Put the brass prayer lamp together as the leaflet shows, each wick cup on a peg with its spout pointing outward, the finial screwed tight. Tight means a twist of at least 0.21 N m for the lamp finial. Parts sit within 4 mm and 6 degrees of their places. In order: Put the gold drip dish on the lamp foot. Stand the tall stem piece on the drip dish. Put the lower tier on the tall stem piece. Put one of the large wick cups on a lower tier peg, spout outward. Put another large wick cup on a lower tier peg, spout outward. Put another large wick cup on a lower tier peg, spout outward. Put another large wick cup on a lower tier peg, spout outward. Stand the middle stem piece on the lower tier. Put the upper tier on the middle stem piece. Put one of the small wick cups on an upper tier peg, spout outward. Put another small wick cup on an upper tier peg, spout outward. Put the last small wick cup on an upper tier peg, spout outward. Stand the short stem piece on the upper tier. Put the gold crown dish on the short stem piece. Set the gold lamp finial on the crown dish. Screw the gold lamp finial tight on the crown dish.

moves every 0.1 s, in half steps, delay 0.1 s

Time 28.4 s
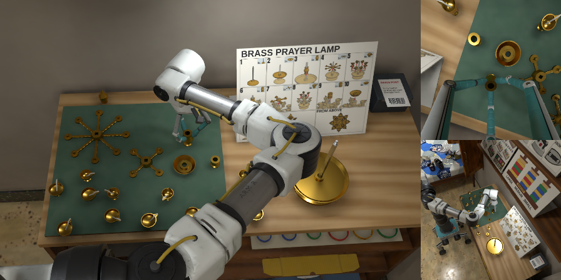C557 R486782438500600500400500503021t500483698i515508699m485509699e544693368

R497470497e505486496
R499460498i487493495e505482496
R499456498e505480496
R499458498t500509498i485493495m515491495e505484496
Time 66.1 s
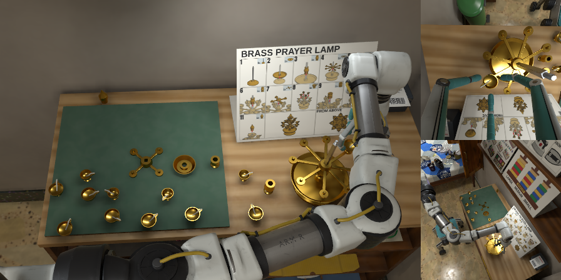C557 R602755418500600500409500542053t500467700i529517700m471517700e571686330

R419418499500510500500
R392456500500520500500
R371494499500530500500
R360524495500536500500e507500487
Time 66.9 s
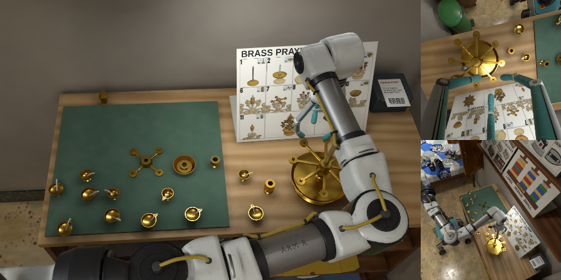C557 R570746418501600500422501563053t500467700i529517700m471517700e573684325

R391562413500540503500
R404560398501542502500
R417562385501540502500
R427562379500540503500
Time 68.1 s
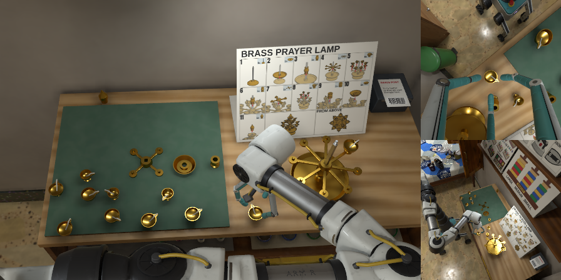C557 R537779378500600500458500591053t500467700i529517700m471517700e577681300

R497512497
hold
hold
hold
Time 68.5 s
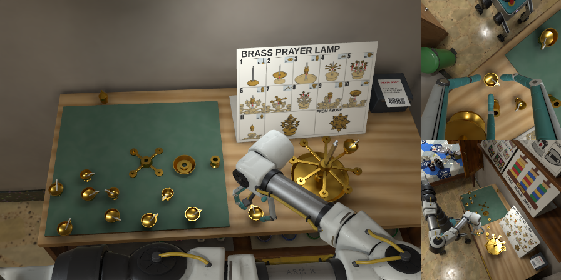C557 R537782378500600500458500591053t500467700i529517700m471517700e577681300

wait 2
R499510498
R499522498500502500500
R499536498
R496542498t500503500i497498500m503498500
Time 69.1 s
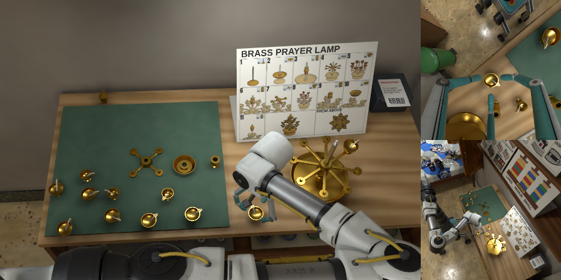C557 R537785378500600500458500591053t500467700i529517700m471517700e577681301

R496536498t500506500i495497500m505497500
R499526498
R499514498t500502500i498499500m502499500
Rt500508498i490494497m510495497
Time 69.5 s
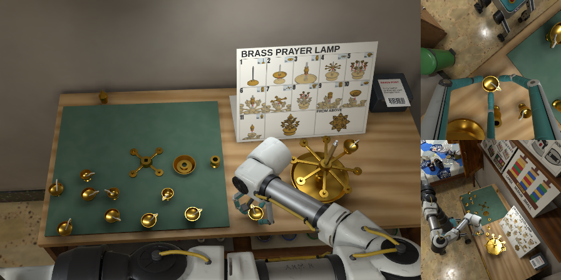C557 R537790378500600499458500591042t500473700i524514700m476514700e577683303

Rt500502500i498499500m502499500
Rt500506498i493496498m507496498
Rt500500501i500500501m499500501
R497496497
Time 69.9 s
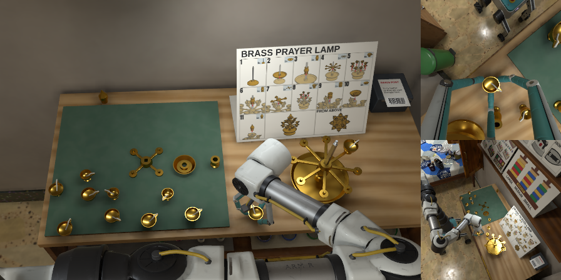C557 R537791378500600500458500591036t500475699i522513699m479512699e577683303

R497492497t500499501
R497484497
R499472498
R499460498
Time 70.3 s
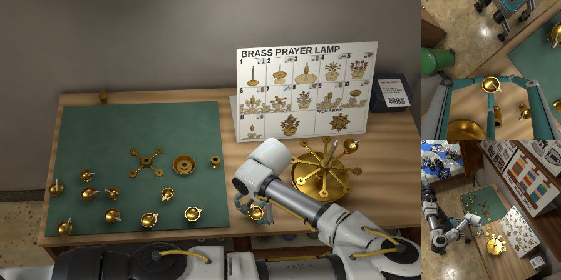C557 R537790378500600500458500591039t500474700i522513700m477513700e577683303

R499456498e503496482
R499460498e502500483
R497472500
hold
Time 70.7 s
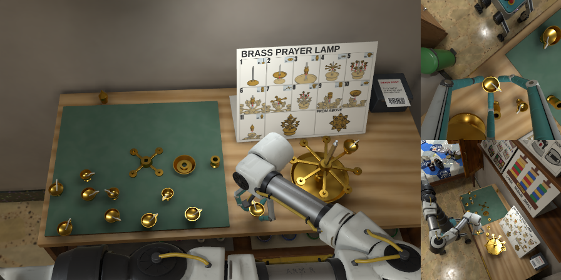C557 R537784378500600500459500591039t500474700i522513700m477513700e577682301

hold
R497496497
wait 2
R501484507
R504468520
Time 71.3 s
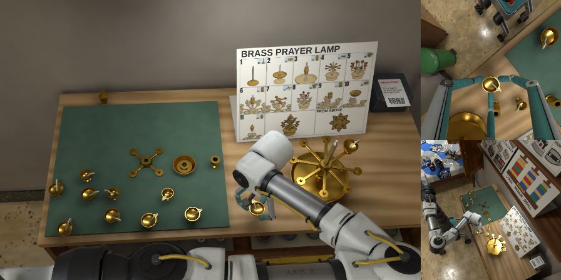C557 R537783378500600500458500591039t500474700i522513700m477513700e577682300

R512448552502498499500
R517434581502494499500
R526426608502488499500
R532422618500484500500
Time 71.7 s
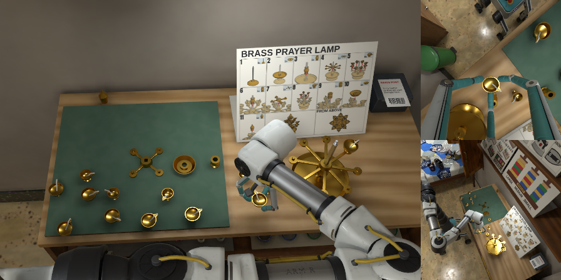C557 R538777384500600500458500591039t500474700i522513700m477513700e577683304

R545420618500482500500
R556418614500482500500
R572418601500482500500
R586418590502482499500
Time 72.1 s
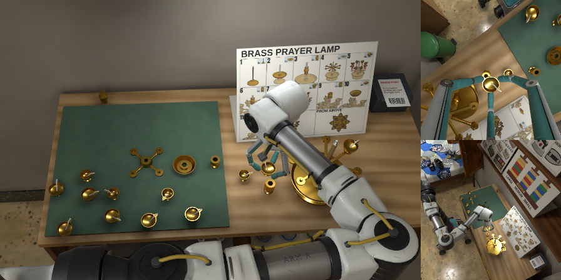C557 R545765403500600500450500586039t500474700i522513700m477513700e575685316

R597422578502484499500
R603430566
R594450555502494499500
R578470542
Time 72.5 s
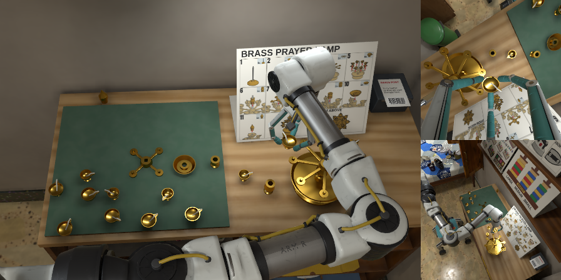C557 R560753417499600500442500582039t500474700i522513700m477513700e573686325

R553494527
R530508514
R512512506
R503512500
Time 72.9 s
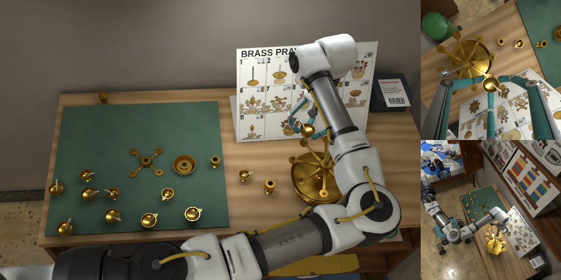C557 R570751423499600500441499581039t500474700i522513700m477513700e571686331

hold
hold
hold
hold
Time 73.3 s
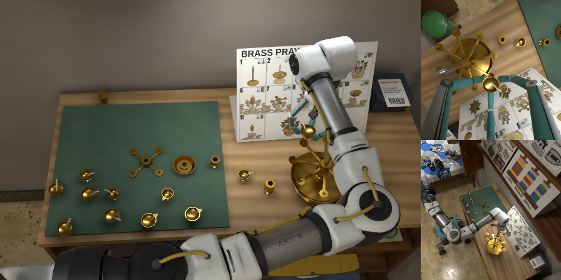C557 R571753424500600501441499581039t500474700i522513700m477513700e571687330

hold
R499508498
R499520498e499496508
R499532498499498498500e498498507
R497534500e498502507
R497532497
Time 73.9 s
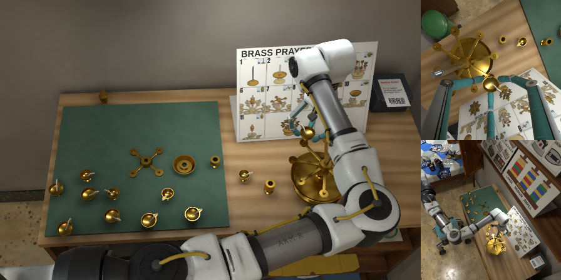C557 R571756424500600500441500581039t500474700i522513700m477513700e571686331

R497526497500500500500
R497520497
R497514497
hold
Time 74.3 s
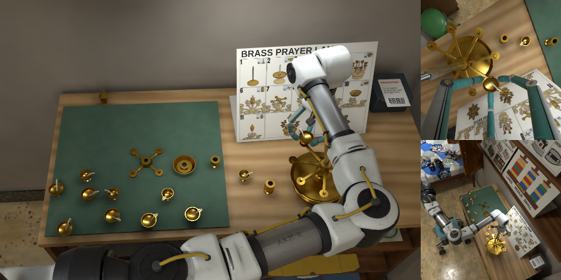C557 R571761424500600500441500580039t500474700i522513700m477513700e571687331

hold
hold
R497498497
hold
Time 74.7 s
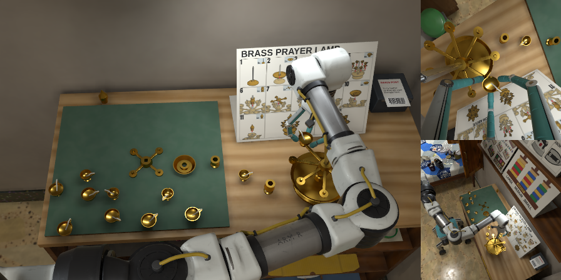C557 R571762424500600500441500581039t500474700i522513700m477513700e571687331

hold
Rt500496499i504502499m497502499
R499494498t500493499i506504499m494504499
hold
Rt500497500i503502500m497502500
hold
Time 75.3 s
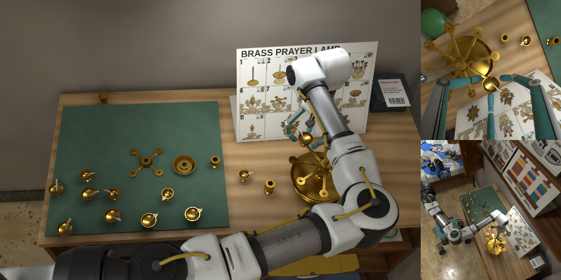C557 R571762424500600500441500581051t500468699i527516699m472516699e571687331

hold
R495480497
R492462496
R479430494
R461410490
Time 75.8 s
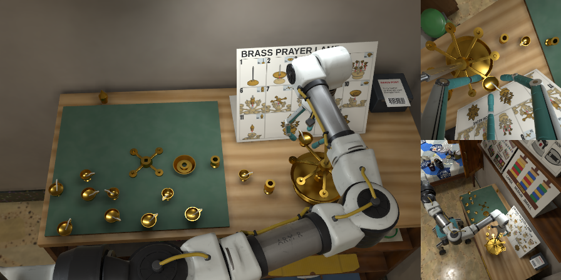C557 R571760424500600500441500580052t500467699i528517699m472516699e571687331

R429412486500496500500
R398432480500490500500t500499500i501500500m499500500
R375466476500484500500
R364494472500480500500
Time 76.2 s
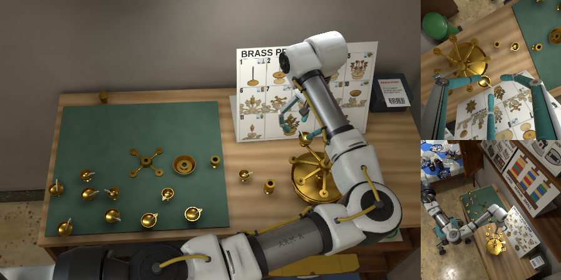C557 R562748422500600500439500579053t500467699i528516699m472516699e571685330

R358518471498478501500
R357534470498476501500
R358544468498476501500
R360548464498476501500e492508519
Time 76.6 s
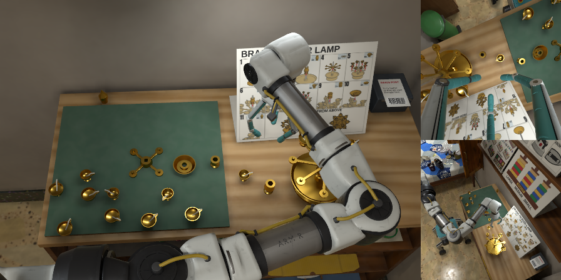C557 R541749418501600500431500572054t500466699i529517699m471516699e571686331

R362550460500476503500
R362550457500476503500
R366552452500478503500
R368552445500478500500
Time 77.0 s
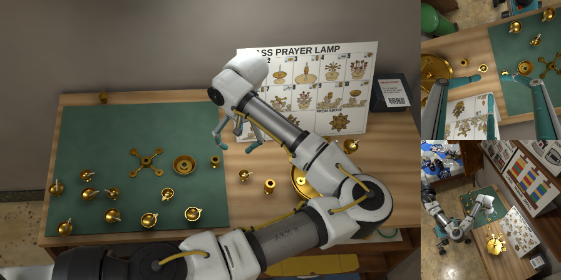C557 R519757412501600500422500562054t500466699i529516699m471516699e569687335

R375550434500480500500
R380550425500484500500
R391548416
R399546414500494503500
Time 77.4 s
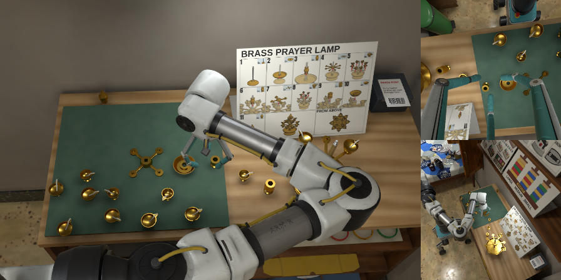C557 R499765403501600500415501553054t500466699i529516699m471516699e566691341

R419544422
R437540438e492516509
R459532459
R474526475
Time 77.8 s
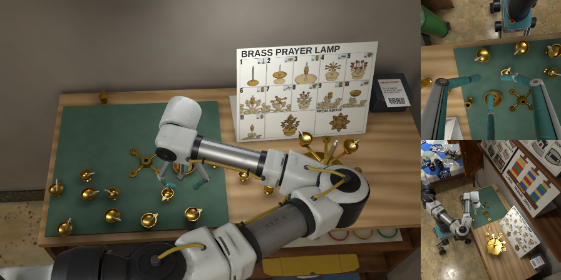C557 R485773391500600500414500551054t500466699i529516699m471516699e564696344

R486520486
R494514492500500500500
hold
hold
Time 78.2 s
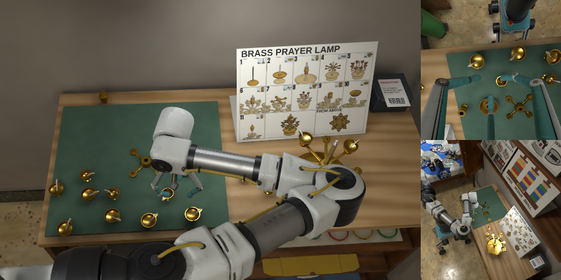C557 R482777388500600500414500551054t500466699i529516699m471516699e563697345

hold
R499498498
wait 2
B496498500
B486491500
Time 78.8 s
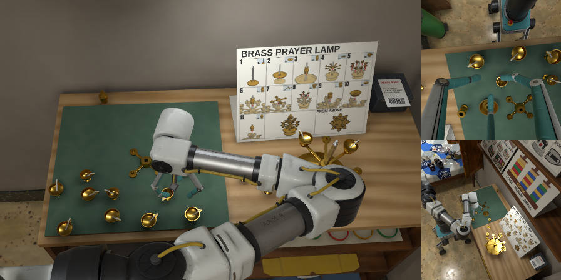C557 R482777388500600500414500551054t500466699i529516699m471516699e563697345

B474483500
B468478500
B471480500
B482487500
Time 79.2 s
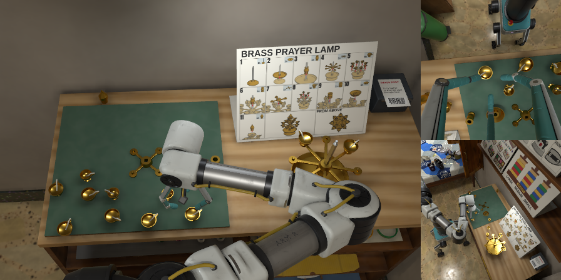C557 R490777378500600500414500551054t500466699i529516699m471516699e569697336

hold
hold
hold
hold
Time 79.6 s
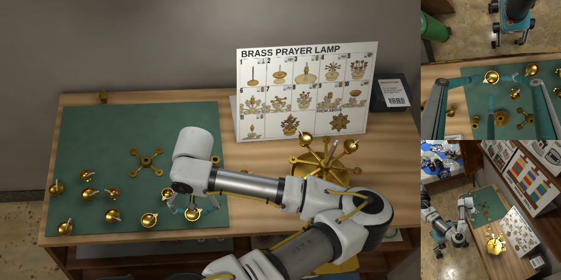C557 R492777376500600500414500551054t500466699i529516699m471516699e572697333

hold
hold
hold
hold
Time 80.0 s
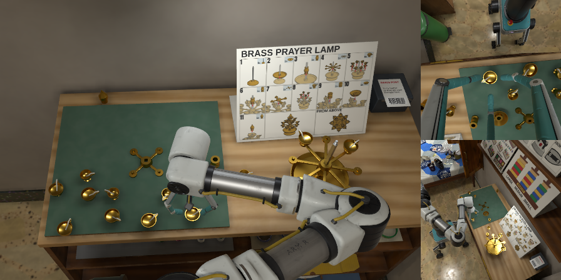C557 R492777376500600500414500551054t500466699i529516699m471516699e573697333

hold
hold
R499514496
R499532493500498500500
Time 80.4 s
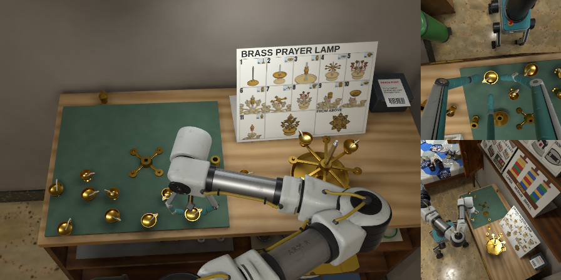C557 R492777376500600500414500551054t500466699i529516699m471516699e573697333

R499550493
R498558494t500502500i498499500m502499500
R497552497t500504500i496498500m504498500
R499538498t500504500
